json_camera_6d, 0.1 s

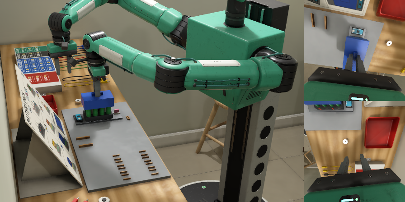R -363 -124 1885, -2 89 46, -88 20 -43, 36. L -211 -32 1759, -3 89 46, -31 -45 84, 11. Camera 1767, 3 -89 -46
{"right": {"position": [-0.363, -0.124, 1.885], "rotation": [0.472, 0.412, -0.779, -0.881, 0.203, -0.426], "gripper": 0.036}, "left": {"position": [-0.211, -0.032, 1.759], "rotation": [-0.950, 0.122, -0.286, -0.310, -0.449, 0.838], "gripper": 0.011}}

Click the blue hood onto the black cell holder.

{"right": {"position": [-0.363, -0.124, 1.885], "rotation": [0.472, 0.413, -0.779, -0.881, 0.203, -0.426], "gripper": 0.036}, "left": {"position": [-0.210, -0.032, 1.759], "rotation": [-0.951, 0.123, -0.285, -0.309, -0.450, 0.838], "gripper": 0.034}}
